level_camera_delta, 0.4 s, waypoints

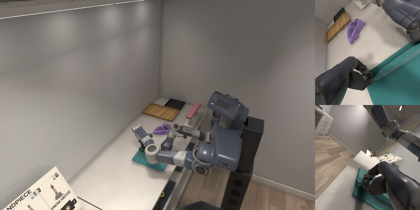R 93 1141 1173, -19 88 -42, -37 -47 -81, 1, tips 14 36 125, 26 52 126, 7 52 126, -10 43 56, -22 42 51. L -85 1142 1264, -11 97 -22, -41 -24 -88, 0, tips 14 -35 126, 24 -49 125, 6 -51 125, -10 -43 56, -22 -42 51. Base. Camera 1179, 1 51 86, 100 -2 0

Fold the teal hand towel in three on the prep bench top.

R504504509500500500499t502513496i497493498m499494497r500500500l500500500 L504504510500500500499t502484495i498507498m500505497r500500500l500500500 B500500500
